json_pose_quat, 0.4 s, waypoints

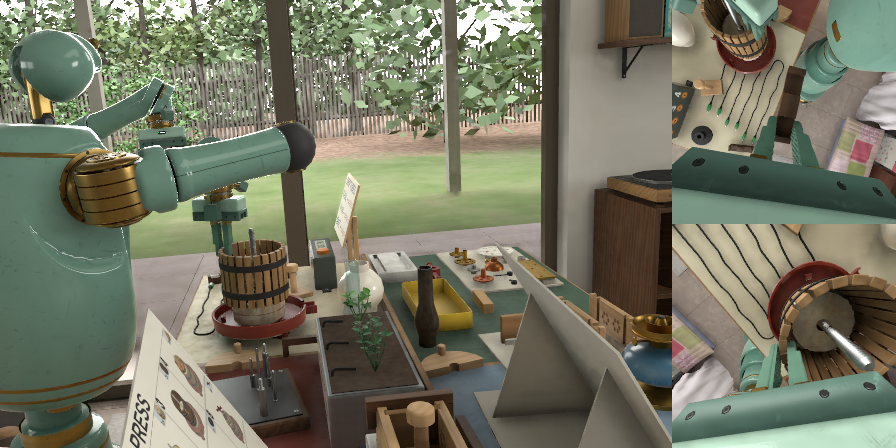R 405 -28 987, 0 1 -100, 47 -88 -1, 11. L 418 193 1138, -18 -29 -94, -85 53 0, 21. Base. Camera -366 -1143 1332, 70 68 -22, 69 -72 -7
{"right": {"position": [0.405, -0.028, 0.987], "rotation": [0.005, -0.970, -0.243, 0.000], "gripper": 0.011}, "left": {"position": [0.418, 0.193, 1.138], "rotation": [0.150, 0.480, -0.860, 0.085], "gripper": 0.021}, "base": [0.000, 0.000, 0.000]}

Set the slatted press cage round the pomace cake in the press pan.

{"right": {"position": [0.406, -0.028, 0.943], "rotation": [0.000, -0.970, -0.242, -0.001], "gripper": 0.000}, "left": {"position": [0.418, 0.193, 1.139], "gripper": 0.000}}
